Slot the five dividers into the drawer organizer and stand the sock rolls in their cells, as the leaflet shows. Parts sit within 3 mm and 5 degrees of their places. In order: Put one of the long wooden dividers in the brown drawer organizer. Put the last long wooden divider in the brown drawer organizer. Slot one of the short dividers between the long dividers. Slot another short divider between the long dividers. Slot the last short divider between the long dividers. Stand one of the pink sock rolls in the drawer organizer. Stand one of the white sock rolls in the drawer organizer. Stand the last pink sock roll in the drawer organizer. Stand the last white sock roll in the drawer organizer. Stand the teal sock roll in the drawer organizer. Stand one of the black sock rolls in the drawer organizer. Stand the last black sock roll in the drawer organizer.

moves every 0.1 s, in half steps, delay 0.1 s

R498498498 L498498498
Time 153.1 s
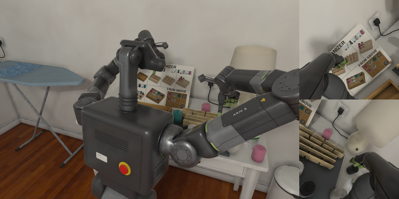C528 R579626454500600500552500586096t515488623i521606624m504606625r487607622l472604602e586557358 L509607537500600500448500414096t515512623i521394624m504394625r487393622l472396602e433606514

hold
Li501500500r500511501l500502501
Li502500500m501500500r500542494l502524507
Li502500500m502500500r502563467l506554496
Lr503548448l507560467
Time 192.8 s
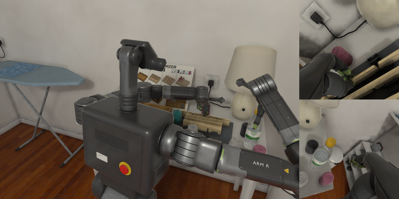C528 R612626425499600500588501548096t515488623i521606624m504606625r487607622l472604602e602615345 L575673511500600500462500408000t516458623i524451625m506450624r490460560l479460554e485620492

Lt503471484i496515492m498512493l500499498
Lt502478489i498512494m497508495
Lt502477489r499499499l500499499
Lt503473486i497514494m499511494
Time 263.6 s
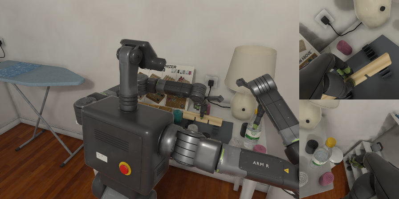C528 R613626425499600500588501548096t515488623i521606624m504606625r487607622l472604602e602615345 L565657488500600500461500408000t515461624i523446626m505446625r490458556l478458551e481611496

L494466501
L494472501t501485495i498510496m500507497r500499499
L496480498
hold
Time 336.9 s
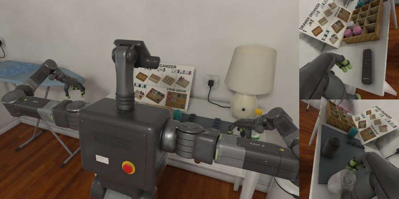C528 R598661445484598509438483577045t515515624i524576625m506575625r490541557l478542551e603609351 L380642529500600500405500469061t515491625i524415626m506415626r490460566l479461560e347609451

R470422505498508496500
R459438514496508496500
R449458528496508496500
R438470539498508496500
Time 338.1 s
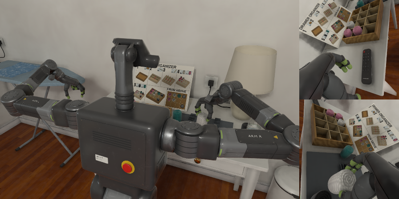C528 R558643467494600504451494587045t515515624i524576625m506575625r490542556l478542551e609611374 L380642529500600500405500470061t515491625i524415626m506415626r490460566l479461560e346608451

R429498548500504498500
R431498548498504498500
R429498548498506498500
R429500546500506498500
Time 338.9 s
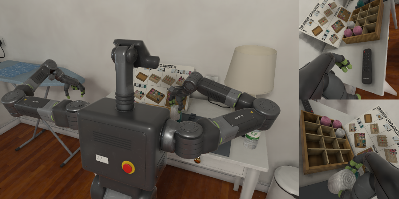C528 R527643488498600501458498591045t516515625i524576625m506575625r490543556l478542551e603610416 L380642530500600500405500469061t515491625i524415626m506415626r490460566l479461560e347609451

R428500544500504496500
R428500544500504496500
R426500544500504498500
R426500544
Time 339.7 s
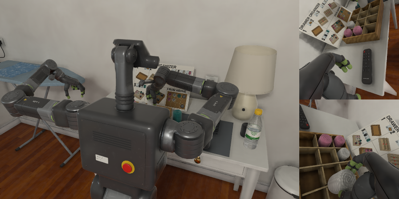C528 R495644508500600499461501592045t516515625i524576625m506575625r490543556l478542551e577606448 L380642530500600500405500469061t515491625i524415626m506415626r490460566l479461560e347609451

R428506544
R430508540
R439512535e435500529
R449518530
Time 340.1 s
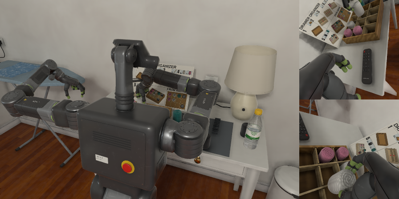C528 R480646517500600499461501592045t515516624i524576625m506575625r490543556l478542551e562607458 L380642530500600500405500469061t515491625i524415626m506415626r490460566l479461560e347609451

R462518522
R475518513
R489510505
hold
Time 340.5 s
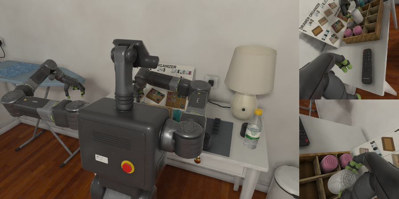C528 R473650522500600499461501592045t515516624i524576625m506575625r490543556l478542551e553608461 L380642530500600500405500469061t515491625i524415626m506415626r490460566l479461560e347609451

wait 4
R502496496
hold
R502496496
hold
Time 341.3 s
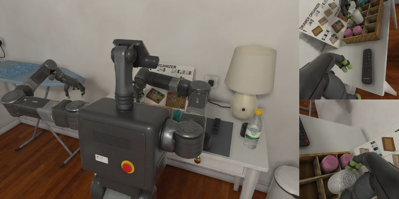C528 R473650522500600500461500592045t515516624i524576625m506575625r490543556l478542551e552609461 L380642530500600500405500469061t515491625i524415626m506415626r490460566l479461560e347609451

hold
R504502498
R506508499
R506518499
R504522500
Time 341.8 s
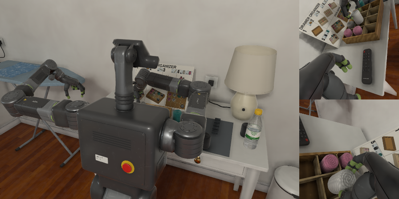C528 R473652522500600500461500592045t515516624i524576625m506575625r490543556l478542551e553609461 L380642530500600500405500469061t515491625i524415626m506415626r490460566l479461560e347609451

R502524498
R502524498
R502526498
R502526496
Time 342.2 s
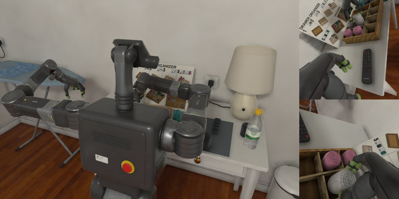C528 R474657522500600500461500592045t515516624i524576625m506575625r490543556l478542551e553612461 L380642530500600500405500469061t515491625i524415626m506415626r490460566l479461560e347609451

R500524496
R500520498
R500514498e496502500
R502510498
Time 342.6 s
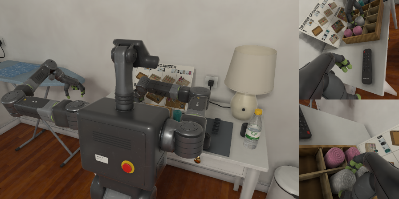C528 R474663522500600500461500592045t515516624i524576625m506575625r490543556l478542551e553616461 L380642530500600500405500469061t515491625i524415626m506415626r490460566l479461560e347609451

hold
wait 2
R500498498
hold
R500500500
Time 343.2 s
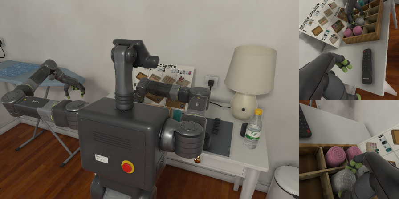C528 R474664522500600500461500592045t515516624i524576625m506575625r490543556l478542551e553616461 L380642530500600500405500469061t515491625i524415626m506415626r490460566l479461560e347609451

R502502500
R502502498
R502502498
R502502498
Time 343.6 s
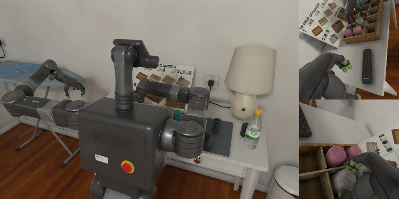C528 R474665523500600500461500592045t515516624i524576625m506575625r490543556l478542551e553616461 L380642530500600500405500469061t515491625i524415626m506415626r490460566l479461560e347609451

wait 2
Rt500509499i499496500m500495499
Rt500503500i500499500m500498500
Rt500499500i500501500m500501500
Rt500499500i500501500m500501500
Rt500498500i500502500m500502500
Rt500498500i500503500m500503500
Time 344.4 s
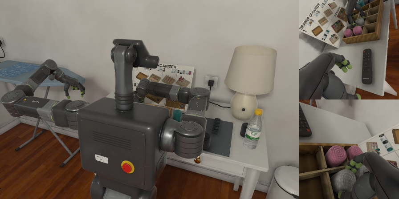C528 R474665523500600500461500592048t516514624i524577625m506576625r490543556l478542551e553617461 L380642530500600500405500469061t515491625i524415626m506415626r490460566l479461560e347609451

R500498498t500495500i500506500m500507500r500499501l500499501
Rt500496500m500507500r500498504l500498504
Rt500498500r500499503l500499503
Ri499502500m500505500r500499506l501499505
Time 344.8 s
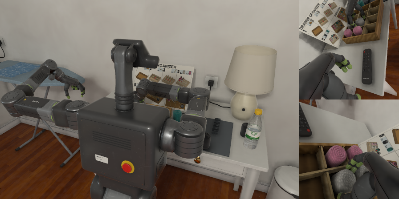C528 R474665523500600500461500592058t515509625i524582625m506581625r490541559l478540554e553617461 L380642530500600500405500469061t515491625i524415626m506415626r490460566l479461560e347609451

Rm500504500r500499505
Rr500499505l501499504
Rr500500502l500500502
Rr500500501
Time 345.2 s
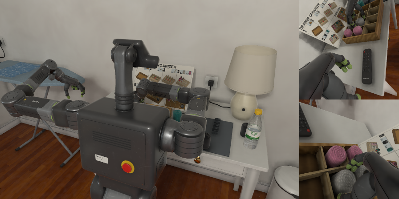C528 R474665523500600500461500592060t515509624i523584625m506586625r490540565l479539559e553617461 L380642530500600500405500469061t515491625i524415626m506415626r490460566l479461560e347609451

Rm500500501r500500501
R502496498
R502482498
R502466498m500499500
R502458498
R502460496
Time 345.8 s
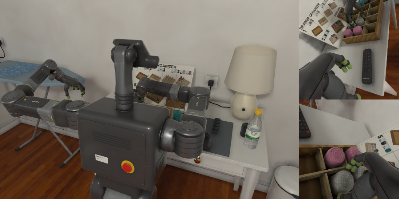C528 R474662523500600500461500592060t515509625i523584625m506585626r490540566l479539559e553615461 L380642530500600500405500469061t515491625i524415626m506415626r490460566l479461560e347609451

R502474496
hold
R502498498
hold
R502496498t500497500i500503500m500503500
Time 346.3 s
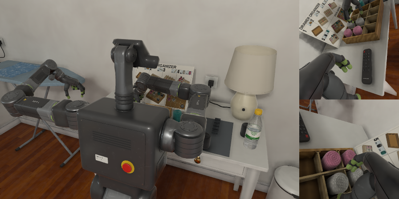C528 R474657523500600500461500592060t515509625i523584625m506585626r490540566l479539559e553613461 L380642530500600500405500469061t515491625i524415626m506415626r490460566l479461560e347609451

R515488494t500493500i500508500m500507500
R535478488
R559472484e548484483
R574474482
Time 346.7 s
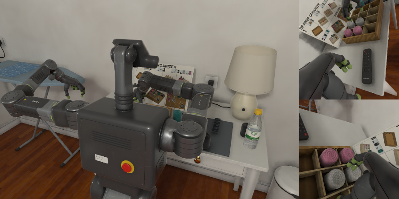C528 R478654521500600500461500592073t515503625i523591625m506591626r490540566l479539559e556612460 L380642530500600500405501469061t515491625i524415626m506415626r490460566l479461560e347609451

R585484483
R587494485
R589498486e564502461
R591498488
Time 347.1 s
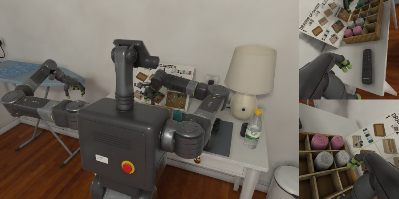C528 R496652518500600500461500592074t515502625i523591625m506591626r490540566l479539559e571611453 L380642530500600500405501469061t515491625i524415626m506415626r490460566l479461560e347609451

R593498490
R591500490
R589498486e549500452
R589500484
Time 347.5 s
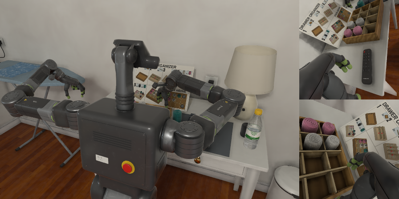C528 R515652516500600500461500592074t515502625i523591625m506591626r490540566l479539559e583612443 L380642530500600500405501469061t515491625i524415626m506415626r490460566l479461560e347609451

R581508483
R567520483
R549520485
R533514490
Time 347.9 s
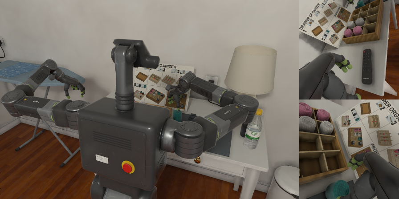C528 R531655513500600500461500592074t515502625i523591625m506591626r490540566l479539559e593614433 L380642530500600500405500469061t515491625i524415626m506415626r490460566l479461560e347609451

R517508494
hold
hold
hold
R500506500
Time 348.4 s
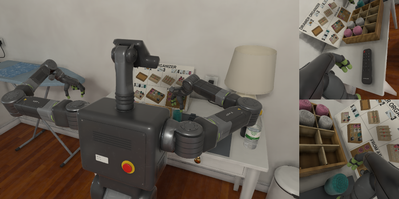C528 R534657512500600500461500592074t515502625i523591625m506591626r490540566l479539559e595615430 L380642530500600500405500469061t515491625i524415626m506415626r490460566l479461560e347609451

R500514500
R500520500
R502520500
R502520500
